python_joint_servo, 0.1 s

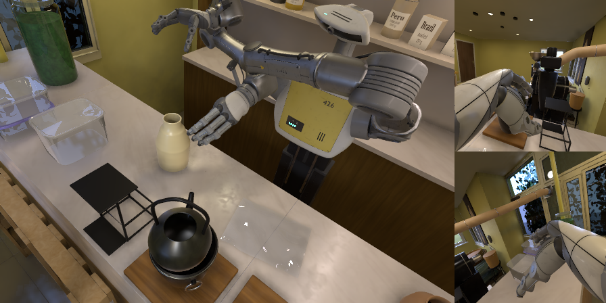R joints -43 79 105 141 -107 93 -74, 331 -473 387, 85 6 -53, 25 -92 29, 104, tips 9 -10 133, 25 112 135, 7 113 135, -11 113 131. L joints 125 24 -81 110 -129 98 -25, 534 -166 297, 63 -45 -64, -76 -52 -38, 73, tips 11 -6 134, 25 -95 136, 7 -96 135, -12 -96 131. Torso joints 829. Camera 946 195 734, -62 -39 -68, -61 78 11
right.servo_j([-0.748, 1.376, 1.837, 2.459, -1.875, 1.622, -1.293])
right.gripper.move(0.104)
right.move_thumb(0.009, -0.010, 0.133)
right.move_index(0.025, 0.112, 0.135)
right.move_middle(0.007, 0.113, 0.135)
right.move_ring(-0.011, 0.113, 0.131)
left.servo_j([2.173, 0.413, -1.412, 1.917, -2.245, 1.713, -0.439])
left.gripper.move(0.073)
left.move_thumb(0.011, -0.006, 0.134)
left.move_index(0.025, -0.095, 0.136)
left.move_middle(0.007, -0.096, 0.135)
left.move_ring(-0.012, -0.096, 0.131)
torso.move(0.829)

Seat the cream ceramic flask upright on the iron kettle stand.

left.servo_j([2.148, 0.362, -1.339, 1.935, -2.223, 1.681, -0.363])
left.gripper.move(0.078)
left.move_thumb(0.011, -0.004, 0.134)
left.move_index(0.025, -0.099, 0.136)
left.move_middle(0.007, -0.098, 0.135)
left.move_ring(-0.012, -0.098, 0.131)
